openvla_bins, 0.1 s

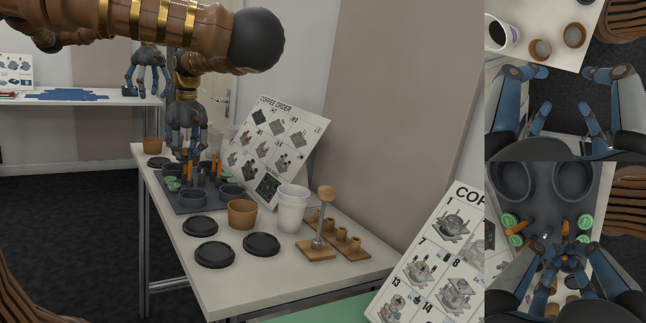R -172 -11 1083, -7 93 35, -93 -19 32, 8, tips 0 -14 178, 13 -1 178, 0 14 178, -15 0 179. L -375 -276 1419, -9 94 32, -11 31 -94, 96, tips 0 58 179, 58 0 179, 0 -57 179, -57 0 179. Base. Camera 453, 9 -94 -33

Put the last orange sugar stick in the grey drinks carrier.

128 128 128 128 128 128 14 128 127 128 129 128 128 128 128 128 127 128 128 128 128 128 128 128 128 125 128 128 128 128 128 128 128 128 128 128 128 128 128 128 128
